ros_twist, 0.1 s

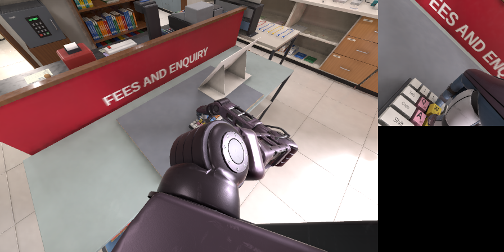R 153 -551 62, 1 0 -100, 86 -50 0, 6, tips 12 25 105, 13 51 106, 5 37 55, -9 35 49, -18 34 44. Base. Head -72 54. Camera 70 -73 676, 18 -55 -81, -95 -30 0

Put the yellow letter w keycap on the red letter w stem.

twist: {linear: {x: -0.009, y: 0.004, z: 0.020}, angular: {x: 0.06, y: 0.11, z: 0.00}}
gripper: {position: 0.012}
thumb: {thumb_x: -0.002, thumb_y: -0.027, thumb_z: 0.001}
index: {index_x: -0.005, index_y: 0.030, index_z: 0.001}
middle: {middle_x: 0.000, middle_y: 0.000, middle_z: 0.011}
ring: {ring_x: 0.001, ring_y: -0.001, ring_z: 0.011}
little: {little_x: 0.000, little_y: 0.000, little_z: 0.000}
cmd_vel: {linear: {x: 0.000, y: 0.000}, angular: {z: 0.00}}
head: {pan: 0.00, tilt: 0.00}
